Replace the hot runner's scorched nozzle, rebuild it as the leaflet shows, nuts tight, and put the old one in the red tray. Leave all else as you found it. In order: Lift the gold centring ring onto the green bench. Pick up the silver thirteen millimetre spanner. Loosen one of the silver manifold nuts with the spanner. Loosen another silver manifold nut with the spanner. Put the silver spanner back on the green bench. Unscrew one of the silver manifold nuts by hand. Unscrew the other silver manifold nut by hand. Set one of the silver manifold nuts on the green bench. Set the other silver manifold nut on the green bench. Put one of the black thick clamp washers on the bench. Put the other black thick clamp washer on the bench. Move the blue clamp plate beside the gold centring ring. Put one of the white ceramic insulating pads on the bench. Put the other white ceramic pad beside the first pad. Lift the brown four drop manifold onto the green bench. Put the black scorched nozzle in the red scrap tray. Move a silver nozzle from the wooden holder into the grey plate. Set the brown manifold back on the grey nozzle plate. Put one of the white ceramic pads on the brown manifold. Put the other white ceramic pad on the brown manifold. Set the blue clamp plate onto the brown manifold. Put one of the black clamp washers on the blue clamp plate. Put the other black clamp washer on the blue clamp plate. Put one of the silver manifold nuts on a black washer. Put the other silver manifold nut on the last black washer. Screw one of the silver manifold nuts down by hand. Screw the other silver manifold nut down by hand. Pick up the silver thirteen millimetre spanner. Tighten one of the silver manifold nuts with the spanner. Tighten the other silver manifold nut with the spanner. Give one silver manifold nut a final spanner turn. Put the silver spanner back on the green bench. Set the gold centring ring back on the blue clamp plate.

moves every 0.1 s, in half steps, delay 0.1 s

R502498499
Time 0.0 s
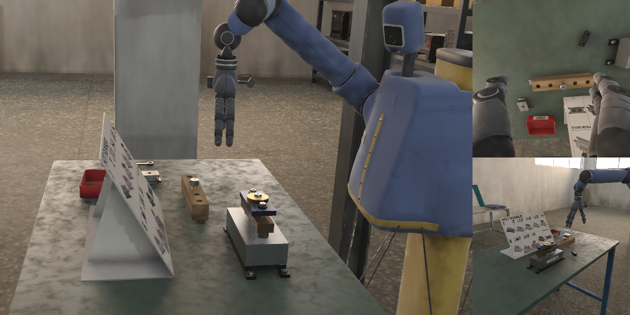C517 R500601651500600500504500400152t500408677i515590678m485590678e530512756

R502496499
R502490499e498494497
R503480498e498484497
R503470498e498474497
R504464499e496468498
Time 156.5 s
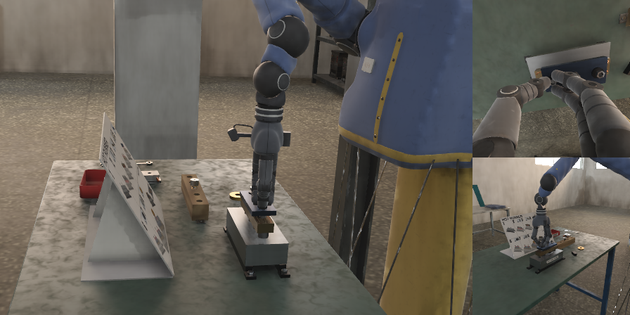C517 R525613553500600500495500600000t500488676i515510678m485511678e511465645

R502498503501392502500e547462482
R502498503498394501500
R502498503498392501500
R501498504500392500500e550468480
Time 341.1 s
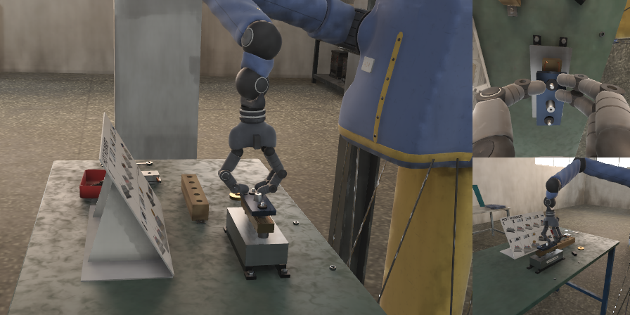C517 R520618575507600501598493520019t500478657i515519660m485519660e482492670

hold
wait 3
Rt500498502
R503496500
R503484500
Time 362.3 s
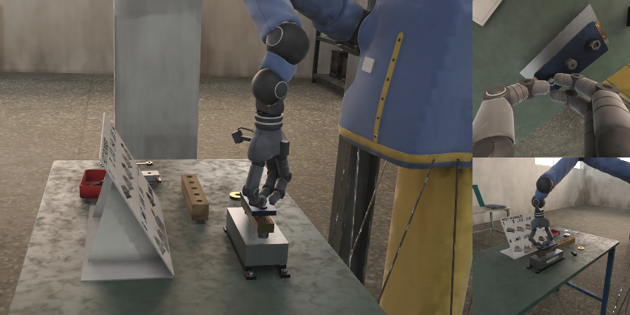C517 R526616553503600506555493583003t500485658i515513661m485508659e505476643

R496502498500594500500
R496502498500596500500e463548521
R497500500500598500500
R497500500500596500500
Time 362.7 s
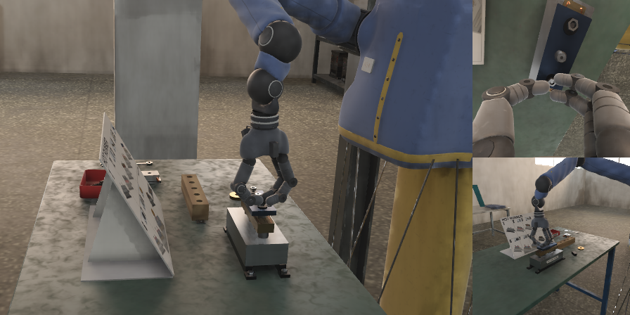C517 R525616552506600503593493536003t500486658i515514661m485508659e497485648

R497502500500596500500t500503499i500494497m500499500
R497500502500596500500e472546519
R497500502500596500500
R498500504500590500500
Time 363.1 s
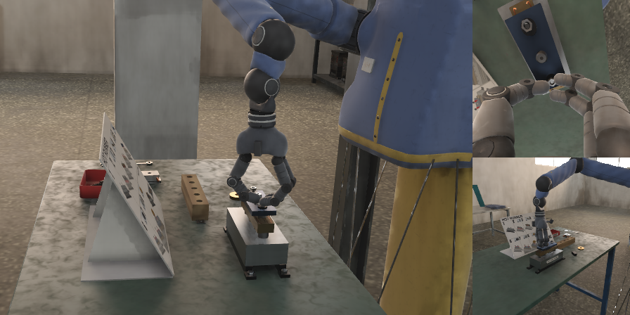C517 R524616552506600498594493468002t500486659i515514661m485508659e490494653

R500500503500556500500e485524514
R500500500500522500500
R502500499
hold
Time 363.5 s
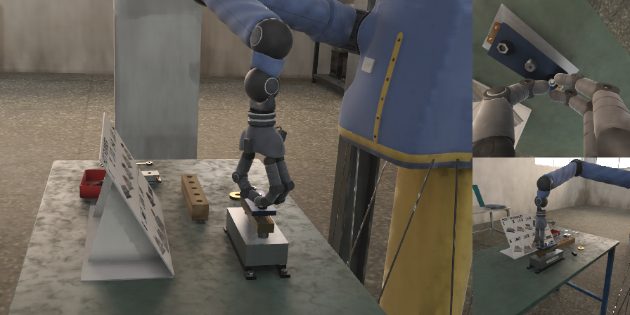C517 R524616553505600495572493431002t500486659i515514661m485508659e487499656

Rt500502499i500495498
Rt500501500i500498499
Rt500499500i500501500m500501500
Rt500497500i500502500m500503500
Rt500496500i500504500m500504500
Rt500495500i500505500m500505500
Rt500496500i500506500m500508501
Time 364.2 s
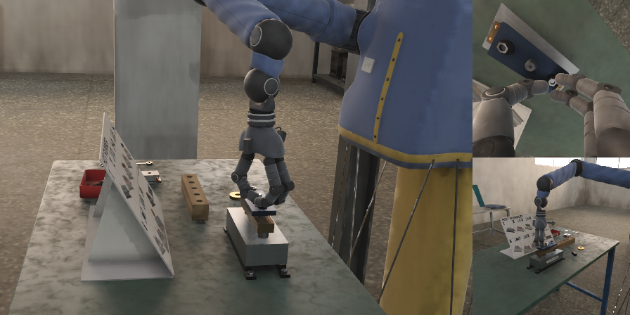C517 R523616553505600495572493431007t500483659i515516661m485510659e487499656

Ri500502499m500507501
Ri500500499m500505501
hold
hold
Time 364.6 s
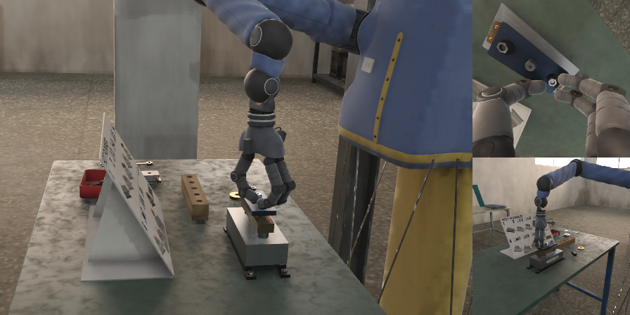C517 R523616553505600495572493431017t500480659i515520660m485518660e487499656

Ri500499500m500501500
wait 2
R503478500
R503460500
R503450500
R504454499
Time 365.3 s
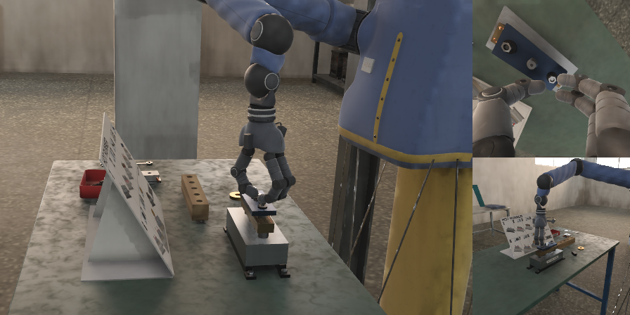C517 R523612553505600495572493431017t500479659i515519660m485519660e488497657

R502470499
hold
hold
hold
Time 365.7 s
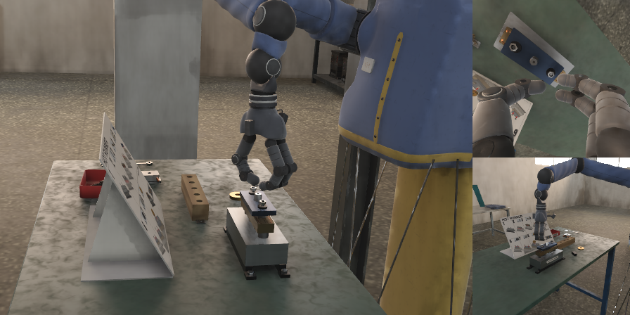C517 R523606553505600495572493431017t500479659i515519660m485519660e488493657

hold
Rt500497503i500503503m500503503
Rt500484513i500518513m500518513
Rt500460520i500543520m500544520
Rt500442515i500557515m500558515
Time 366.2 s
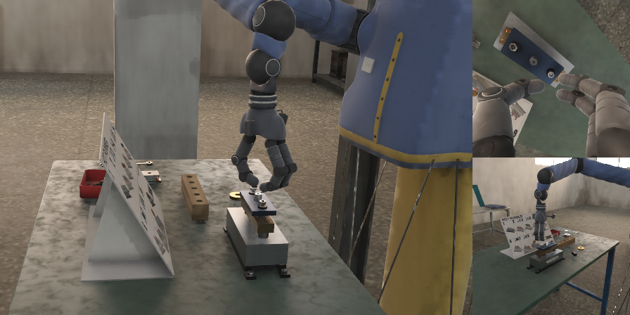C517 R523606553505600495572493431028t500474664i515524666m485524665e488494657

Rt500449504i500550504m500550504
hold
Rt500486497i500513497m500513497
hold
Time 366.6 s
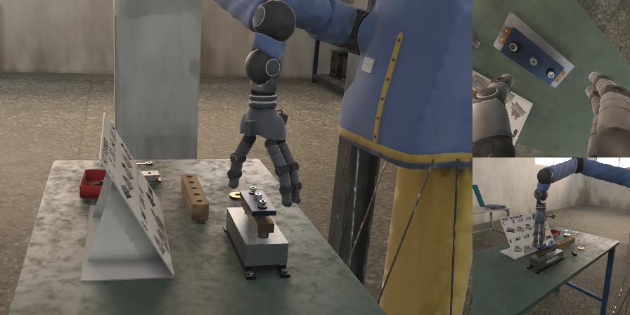C517 R523606553505600495572493431150t500413678i515585680m485586680e488494657

hold
R503498500500482500500t500509500i500492500m500492500
R503498500500460500500t500512500i500489500m500488500e510482493
R504498499501432502500t500510499i500490499m500489499
